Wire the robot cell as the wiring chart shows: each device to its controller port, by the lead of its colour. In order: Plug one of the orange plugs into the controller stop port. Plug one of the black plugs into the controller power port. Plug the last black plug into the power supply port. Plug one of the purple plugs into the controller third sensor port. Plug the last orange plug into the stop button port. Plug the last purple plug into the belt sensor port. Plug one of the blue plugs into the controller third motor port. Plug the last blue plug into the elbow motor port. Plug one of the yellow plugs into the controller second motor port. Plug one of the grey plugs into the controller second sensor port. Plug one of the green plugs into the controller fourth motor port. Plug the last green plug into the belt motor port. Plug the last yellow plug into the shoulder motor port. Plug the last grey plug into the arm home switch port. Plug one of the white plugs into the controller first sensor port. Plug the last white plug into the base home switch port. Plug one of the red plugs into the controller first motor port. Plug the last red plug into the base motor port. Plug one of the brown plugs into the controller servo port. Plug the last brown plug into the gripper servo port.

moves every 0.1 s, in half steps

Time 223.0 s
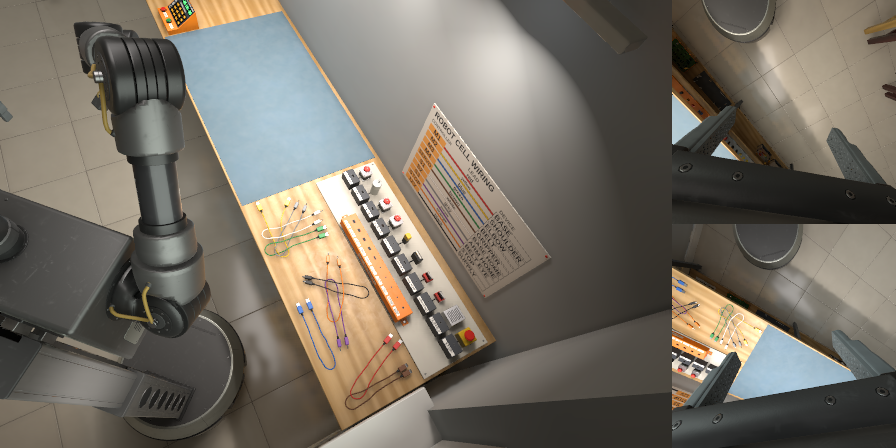C564 R406704409500600500404500529110e442610354 L301716418501600500404500529110e258628376

B499500564
B499500559
B499500554
B498500548
R504500499 L504498501 B498500544
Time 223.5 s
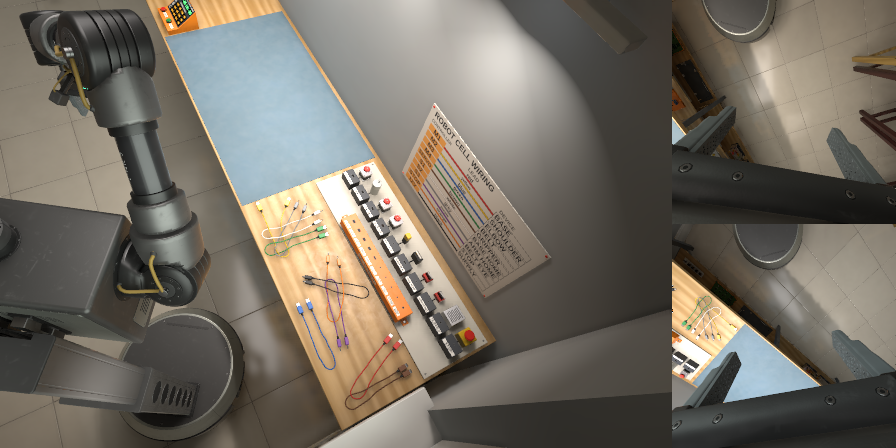C564 R382704412500600500400500509110e429610366 L278716398500600501400500508110e244628348

B499500537
B500500532
L502500501 B500500524
B499500518
B499500512
